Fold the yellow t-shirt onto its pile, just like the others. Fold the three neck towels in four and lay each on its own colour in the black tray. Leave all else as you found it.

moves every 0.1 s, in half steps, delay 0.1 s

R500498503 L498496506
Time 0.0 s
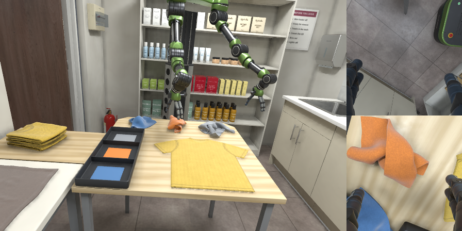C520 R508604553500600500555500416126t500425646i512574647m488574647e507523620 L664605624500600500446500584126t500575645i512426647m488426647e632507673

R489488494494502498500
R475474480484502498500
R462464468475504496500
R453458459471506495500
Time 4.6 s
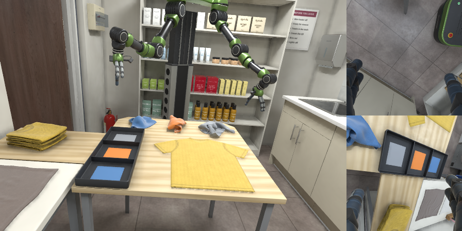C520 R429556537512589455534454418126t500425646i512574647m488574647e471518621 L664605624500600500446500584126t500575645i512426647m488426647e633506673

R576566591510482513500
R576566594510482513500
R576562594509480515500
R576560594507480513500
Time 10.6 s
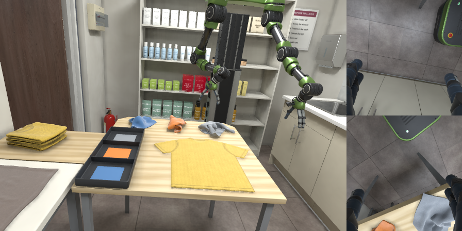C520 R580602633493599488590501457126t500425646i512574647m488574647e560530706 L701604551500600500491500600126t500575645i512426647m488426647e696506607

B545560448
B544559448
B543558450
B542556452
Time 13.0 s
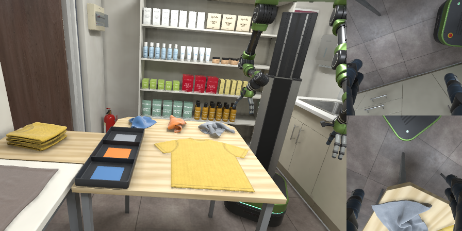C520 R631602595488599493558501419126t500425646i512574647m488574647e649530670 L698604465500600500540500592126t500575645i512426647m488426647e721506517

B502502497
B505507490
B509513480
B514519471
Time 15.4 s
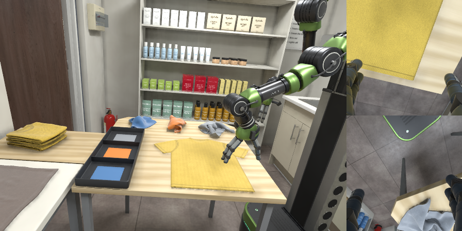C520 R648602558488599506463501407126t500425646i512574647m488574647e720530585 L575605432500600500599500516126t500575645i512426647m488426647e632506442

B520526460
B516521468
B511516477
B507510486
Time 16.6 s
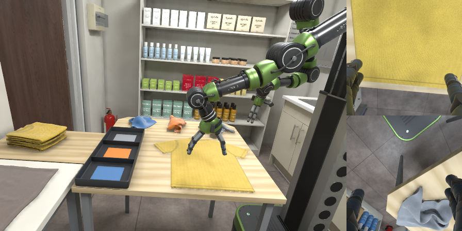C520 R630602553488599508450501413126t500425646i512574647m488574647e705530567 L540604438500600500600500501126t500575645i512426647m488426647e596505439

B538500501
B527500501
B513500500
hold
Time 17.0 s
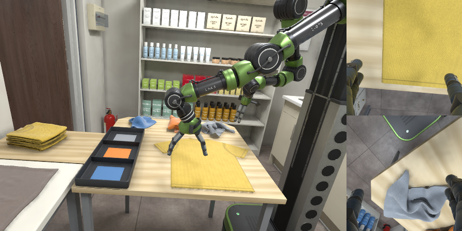C520 R613602552489599508450501413126t500425646i512574647m488574647e689530568 L522605437501600500600499502126t500575645i512426647m488426647e581507438

hold
hold
hold
hold
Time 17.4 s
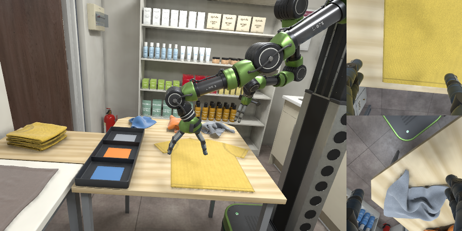C520 R614602552488599508450501413126t500425646i512574647m488574647e688530567 L523604437500600500600500502126t500575645i512426647m488426647e580506438

hold
hold
hold
hold
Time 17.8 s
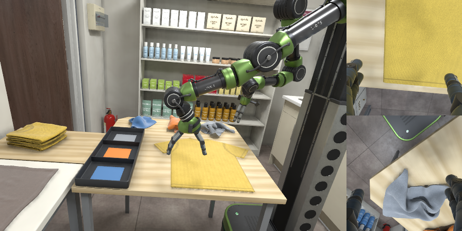C520 R612602552489599508450501413126t500425646i512574647m488574647e688530567 L522605437500600500600500502126t500575645i512426647m488426647e579506438

hold
hold
hold
R497498498500498500500t500501500i500499500m500499500 L503498500500498500500t500499500i500501500m500501500
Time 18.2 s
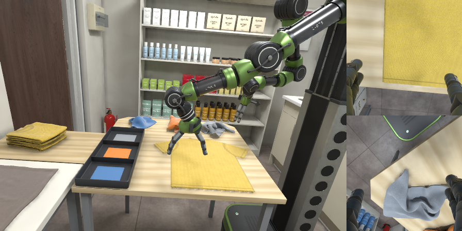C520 R613602552488599508450501413126t500425646i512574647m488574647e688530567 L522604437500600500600500502126t500575645i512426647m488426647e580506438

R480496490500490497500t500509500i500491500m500491500 L505492496500484500500t500491500i500509500m500509500
R460490479498480496500t500512500i500488500m500488500 L509488492500470500500t500488500i500512500m500512500
R442488470499474494500t500511500i500489500m500489500 L511482489500458500500t500489500i500511500m500511500
R434486467499470494500t500511499i500490499m500490499 L513482487500454500500t500489500i500511500m500511500
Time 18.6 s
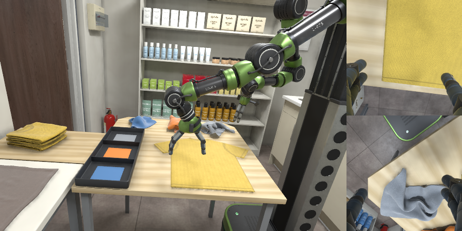C520 R610602551489599507454501411115t500433646i512565647m488565647e686531566 L522604437500600500600500508116t500567646i512434647m488434647e581508438

R431484465498468493500t500511500i500489500m500489500 L511482486500452500500t500489500i500511500m500511500
R431482465498468493500t500511500i500489500m500489500 L511482486500450500500t500489500i500511500m500511500
R430482466498468493500t500512500i500488500m500488500 L511480486500450500500t500489500i500511500m500511500
R430484466498468493500t500511500i500489500m500489500 L511482486502450501500t500489500i500511500m500511500
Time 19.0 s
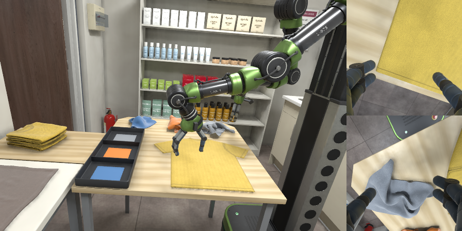C520 R600599545492600504469501405088t500447646i512552647m488552647e677535562 L524601435500600500594500533089t500554646i512448647m488448647e587514435

R430486466498468493500t500511500i500489500m500489500 L511482486502450501500t500489500i500511500m500511500
R430486466498468493500t500512500i500488500m500488500 L511482489502450501500t500489500i500511500m500511500
R433484466499468494500t500512500i500488500m500488500 L511480489500450500500t500489500i500512500m500512500
R433482466498468493500t500512500i500488500m500488500 L511478489500450500500t500488500i500512500m500512500
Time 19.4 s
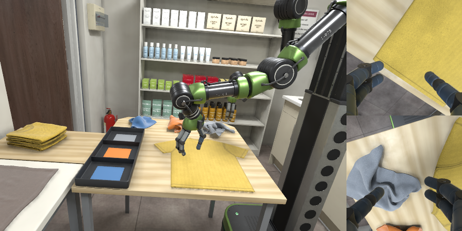C520 R589597540496600502486501401061t500461646i512539647m488539647e667538558 L525599433500600500582500557062t500540646i512461647m488461647e593519432

R433480466498468493500t500503499i500497499m500497499 L514478488500450500500t500498500i500501500m500501500
R433480466498468493500t500512497i500491498m500491498 L514478488500450500500t500491498i500506499m500506499
R428480465498466496500t500502500i500498500m500498500 L510480490500450500500t500495500i500504500m500504500
R427480464498466499500t500511498i500492499m500492499 L505480491500450500500t500495500i500505500m500505500
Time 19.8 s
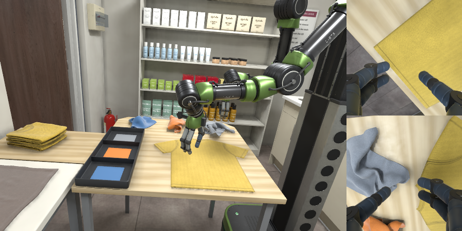C520 R578594534500600500504500400040t500471645i512529646m488529646e657539553 L526595431500600500564500577045t500531646i512469647m488469647e599523431

R425480463500466500500t500499501i500499501m500499501 L497480490502450501500t500495499i500504499m500504499
R425480463499466502500t500505499i500496499m500496499 L493480490502450501500t500486495i500511497m500511497
R424478461500466503500t500496502i500501501m500501501 L493480490502450501500t500501500i500501500m500501500
R424478461499466502500t500497501 L491478488500450500500
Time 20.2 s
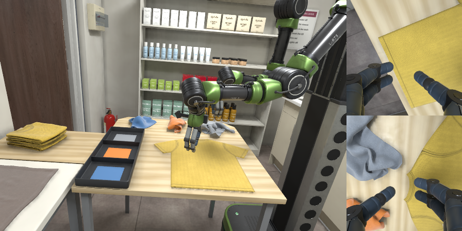C520 R566592529501600500522500402029t500477644i512524646m488524646e648540549 L526593429500600500541500591028t500522644i512476646m488476646e603526430

R423478466502466501500 L495480491500450500500
R423482469500466500500 L493478492500450500500t500503501
R425484470500466500500 L495480491500450500500
R426484468499466502500 L493480490500450500500
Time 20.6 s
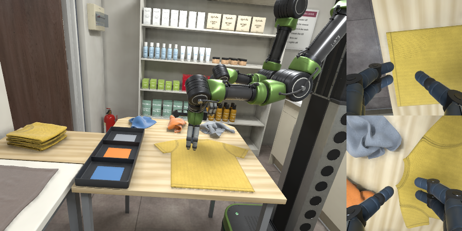C520 R554589523501600500539500408033t500474646i512525647m488525647e638539544 L525590427500600500515500599034t500526645i512475646m488475646e606527429

R426484465499466502500 L494482488500450500500
R425482463499466502500 L494480488502448501500
R425482463499466502500 L493480490502448501500
R428482462499466502500 L493480490499448502500
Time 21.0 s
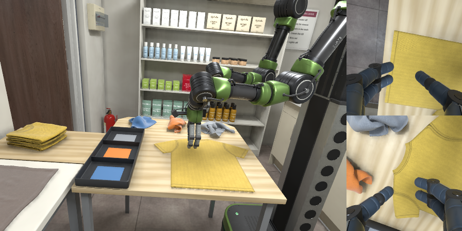C520 R542586517501600500556500417033t500474646i512525647m488525647e629537540 L523587425500600500488500599034t500527645i512475646m488475646e610529429

R428482465500466503500 L490480490499450502500
R428482465500466503500 L487480490499450502500
R426480465499466502500 L486480492500450500500
R424480467499464502500 L483480492500448500500
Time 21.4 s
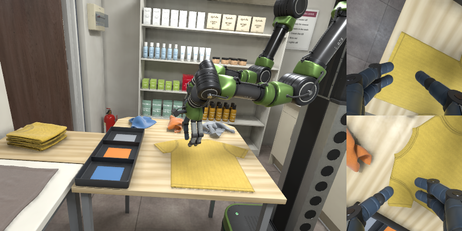C520 R530584512500600500570500428033t500474646i512525647m488525647e621534536 L522584423500600500461500592034t500527645i512475646m488475646e613531429

R425480470499464502500 L485480493500448500500
R426482471499464502500 L485480493499448502500
R428480472499466502500 L485480493499448502500
R426480471499466502500 L484480495499448502500
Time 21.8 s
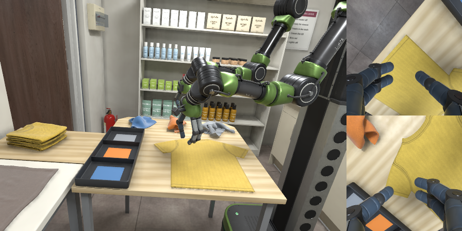C520 R518581506500600500582500443033t500474646i512525647m488525647e612530532 L519581422500600500437500578034t500527645i512475646m488475646e614531430

R425478473499466502500 L484480495500450500500
R425476473499464502500 L484480495500450500500
R426474475499464502500 L482478494500450500500
R428474475500466503500 L482478494499448502500
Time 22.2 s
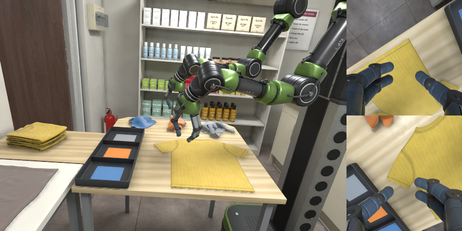C520 R506578502500600500591499459033t500474646i512525647m488525647e602524529 L516578421501600500418500557034t500527645i512475646m488475646e614532431

R428476472499466502500 L482476494499448502500
R432480470499468502500 L485478493499450502500
R449486478499476502500 L488484496499464502500
hold
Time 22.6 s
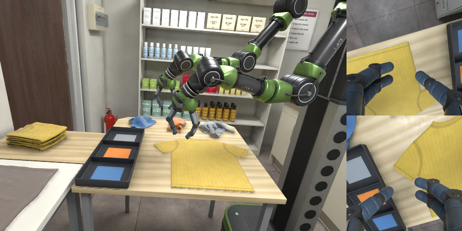C520 R495575497500600500597500477033t500474646i512525647m488525647e592516526 L513575420500600500406500533034t500527645i512475646m488475646e614531431

hold
hold
hold
hold
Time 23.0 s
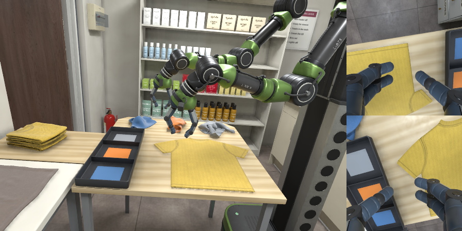C520 R491574495500600500599500483033t500474646i512525647m488525647e589513525 L512574419500600500403500524034t500527645i512475646m488475646e614531432

hold
hold
R503498502 L503498502
L506496502
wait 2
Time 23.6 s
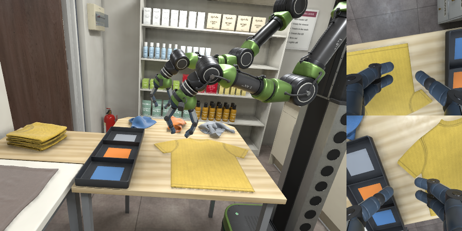C520 R491574495500600500599500483033t500474646i512525647m488525647e589513525 L512574419500600500403500524034t500527645i512475646m488475646e614531432

L503498502
R503498502
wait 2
R503500502 L502500501
R503508502e494504498 L503508502e496508499
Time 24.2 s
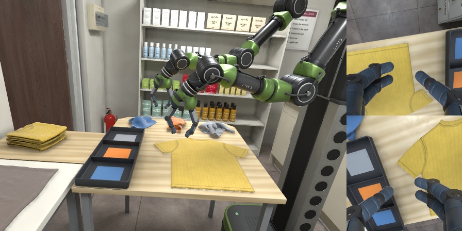C520 R491574495500600500599500483033t500474646i512525647m488525647e589513525 L512574419500600500403500524034t500527645i512475646m488475646e614531432

R503522502e494518498 L503522502e496522499
R503538502e494534498 L503536502e496538499
R502552501e494544498 L502552501e496548499
R502564501e494548498 L502564501e496554499
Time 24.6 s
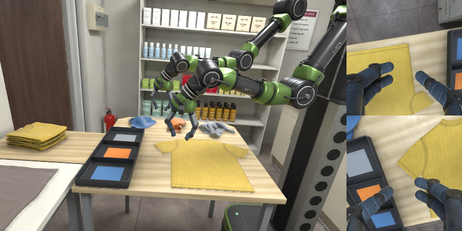C520 R491578495500600500599500483033t500474646i512525647m488525647e589516525 L512578419500600500403500524034t500527645i512475646m488475646e614534432

R502562501e494550498 L502564501e496554499
R503560502e494550498 L502560501e496554499
R503556502e494550498 L503556502e496554499
R503552502e496550499 L503552502e496554499
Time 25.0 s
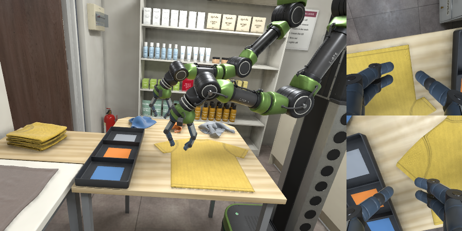C520 R491588495500600500599500483033t500474646i512525647m488525647e589524525 L512588419500600500403500524034t500527645i512475646m488475646e614543432

R503554502e494550498 L503554502e496554499
R503552502e494550498 L502552501e496554499
R503554502e494550498 L502554501e496554499
R502552501e494550498 L502552501e496554499
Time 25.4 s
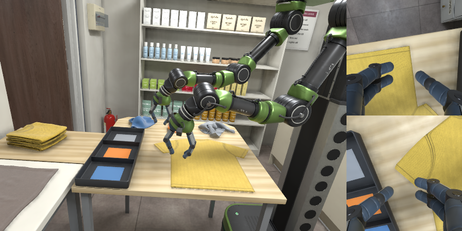C520 R491597496500600500599500483033t500474646i512525647m488525647e589533525 L512597419500600500403500524034t500527645i512475646m488475646e614551432

R502552501e494552498 L503552500e496554499
R502552501e494552498 L504552501e496556499
R503554502e496554499 L503554502e496556499
R503554502e496554499 L503556502e496556499
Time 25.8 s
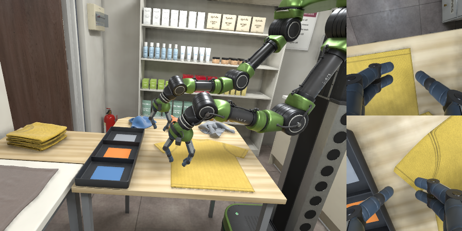C520 R491605495500600500599500483033t500474646i512525647m488525647e589541525 L512605419500600500403500524034t500527645i512475646m488475646e614560432

R503556502e496552499 L502556501e496556499
R503554502e496552499 L502554501e496554499
R502550501e496552499 L502550501e494554498
R503542500e496554499 L502542501e494554498
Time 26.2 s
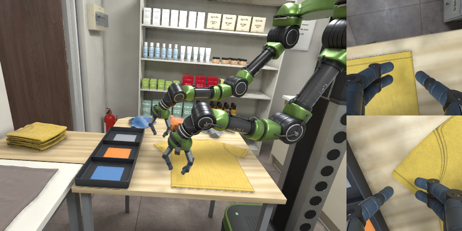C520 R491614496500600500599500483033t500474646i512525647m488525647e589550525 L512614419500600500403500524034t500527645i512475646m488475646e614569432

R503530500e496540499 L502528501e494542498
hold
R503504502 L502504501
R503500502
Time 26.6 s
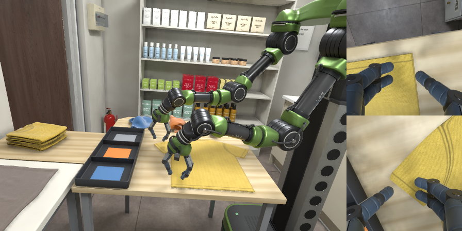C520 R491619495500600500599500483033t500474646i512525647m488525647e589558525 L512619419500600500403500524034t500527645i512475646m488475646e614576432

hold
hold
hold
hold
R503510502500498500500 L504512501
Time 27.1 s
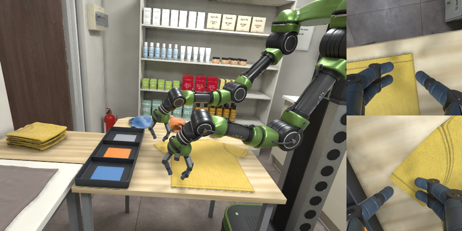C520 R491619495500600500599500483033t500474646i512525647m488525647e589558525 L512619419500600500403500524034t500527645i512475646m488475646e614576432

R505522504 L506524502
R506532505 L509532502
R504534505 L506534502503498500500
R504528505 L506528502
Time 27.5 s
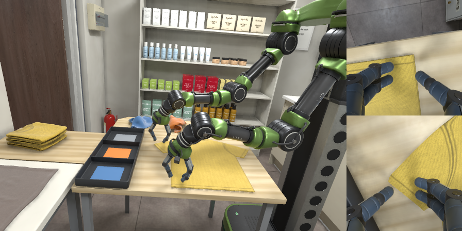C520 R491623496500600500599500484033t500474646i512525647m488525647e589558525 L513623419500600500403500524034t500527645i512475646m488475646e615577432

R502520504 L502522501
R503516502502500501500 L503518502500500500500
R504512501 L502516501
R504512501 L503514502
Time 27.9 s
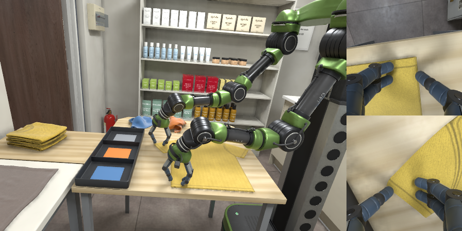C520 R491626496500600500599500484033t500474646i512525647m488525647e589558525 L513627419500600501403500523034t500527645i512475646m488475646e615577432

R503510502500500500500 L503512502
hold
hold
L503504502
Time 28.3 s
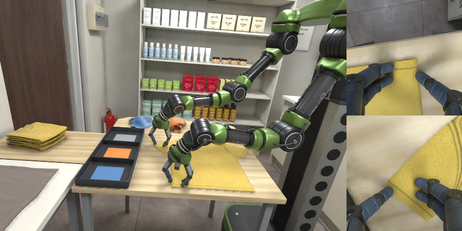C520 R492628496500600500599500484033t500474646i512525647m488525647e589558525 L513628419500600500403500524034t500527645i512475646m488475646e615577432

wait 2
R507502500t500501500i500499500m500499500 L507504500t500495500i500504500m500504500
R511504499t500510497i500492498m500492498 L512504501
R511504499t500520493i500484495m500484495 Lt500495500m500504500
Rt500525489i500480493m500480493 Lt500499500i500500501m500500501
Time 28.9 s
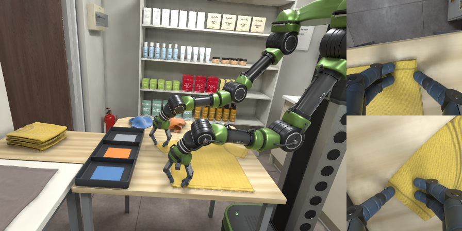C520 R492628496500600500599500484024t500480644i512521646m488521646e589558525 L514628419500600500403500524027t500522645i512478646m488478646e616577432

Rt500517493i500485495m500485495 Lt500490497i500506499m500506499
Rt500505499i500494499m500493499 Lt500483493i500512496m500512496
Rt500498504i500499502m500500502 Lt500483493i500512496m500513496
Rt500496504i500501502m500501502 Lt500493498i500507499m500507499
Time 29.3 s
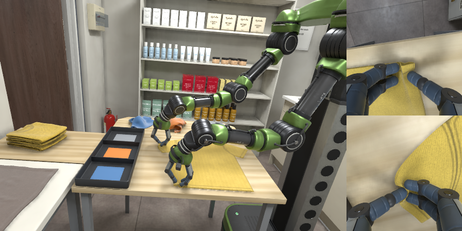C520 R493629496500600500599500484000t500495639i512508643m488508643e590559525 L514629419500600500403500524006t500510641i512486644m488487644e616577432

Rt500495504i500502502m500502502 Lt500501502i500500501m500501501
R506498502t500498502i500500501m500500501 L506498499t500499501i500503500m500502500
R510500500t500498501i500501501m500501501 L511498499t500494498i500506499m500506498
R513500500t500498501 L512498497t500494498i500505499m500505499
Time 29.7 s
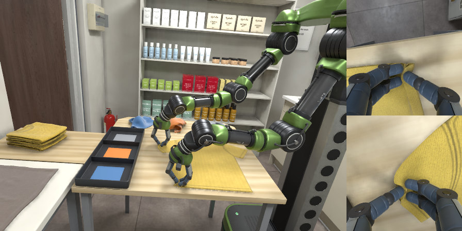C520 R493628496500600500599500484001t500491643i512509645m488509645e590559525 L515629419500600501403500524000t500507641i512490643m488491644e617578432

Ri500502501m500502501 Lt500497500i500503500m500503500
Rt500497501 Lt500499501i500501501m500501501
Rt500498501i500503501m500503501 L504500501t500501501i500500501m500500501
Rt500498501m500503501 Lt500501501i500499501m500499501
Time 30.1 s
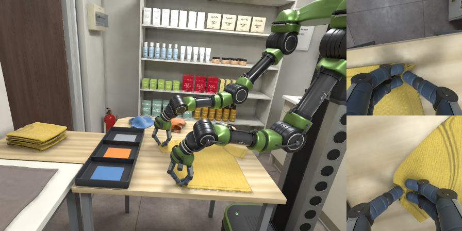C520 R494628496500600500599500484004t500489644i512510645m488510645e591560525 L516628419500600501403500524000t500506642i512491644m488492644e618578432

Rt500498501 Lt500502502
Ri500502501 Lt500503502i500498501m500498501
Rt500500501i500501501m500501501 Lt500501501i500499501m500499501
R507500500t500507498i500495499m500495499 L507502500t500493497i500505499m500505499
R513498500t500515493i500489496m500489496 L513502500t500485492i500511496m500511495
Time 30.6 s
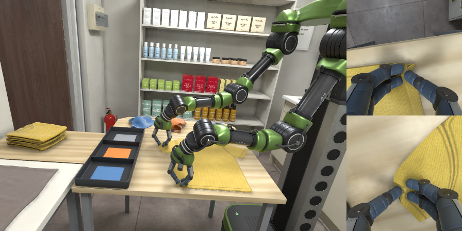C520 R494628496500600500599500484006t500488644i512511645m488511645e591560525 L516628419500600500403500524000t500508644i512491645m488491645e618578432

Rt500521488i500483492m500483492 Lt500480488i500515493m500515492
R510498500t500517490i500485493 L510500500t500481489m500514493
Rm500486494
Li500514494
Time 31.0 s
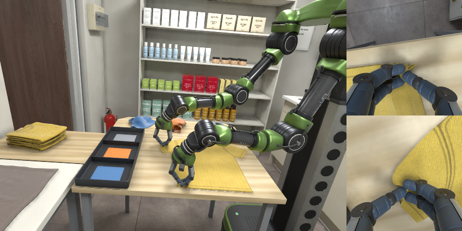C520 R495628495500600500599500484000t500495642i512506644m488507644e592561526 L517629419500600500403500524000t500506643i512493644m488494644e619579432

hold
R502498501
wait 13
R504494501 L504496501
R509488502 L507490500
R512484501 L510486500
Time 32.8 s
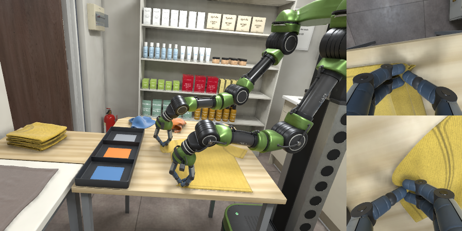C520 R496628495500600500599500484000t500495642i512506644m488506644e593561526 L518628419500600501403500524000t500506643i512493644m488494644e619579432

R513480503 L512482501
R522472504 L513480503
R530462503 L516478502
R538458504 L519476502
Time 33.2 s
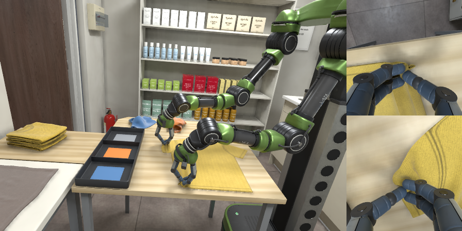C520 R498625495500600500599500484000t500495642i512506644m488506644e595563526 L519626419500600501403500524000t500506643i512493644m488494644e621579433

R539454502 L519474502
R543456503 L519474502
R543456500 L516476499
R534468501 L513482500
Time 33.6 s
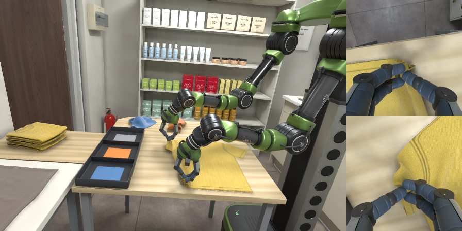C520 R504618496499600500599501484000t500495641i512506644m488506644e600567528 L522622419500600501403500524000t500506643i512493644m488494644e622580433

hold
hold
hold
hold
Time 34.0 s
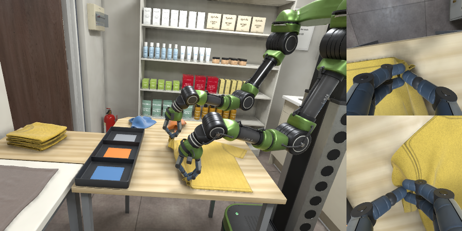C520 R507615496500600500599500484000t500495641i512506644m488506644e603569528 L523621419500600501403500524000t500506643i512493644m488494644e623580433

hold
hold
hold
hold
Rm500486493
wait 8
R504496501
R520482500 L507492500
R537468501 L514488501
R549454502 L520484500
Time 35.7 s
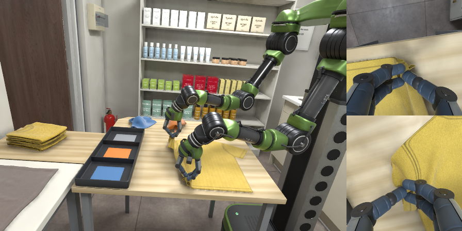C520 R508615496500600500599500484000t500495641i512506644m488506644e603570528 L523621419500600501403500524000t500506643i512493644m488494644e623580433

R554448502 L523482500
R554448502 L520480500
R552450502 L520480500
R552452502 L520480500
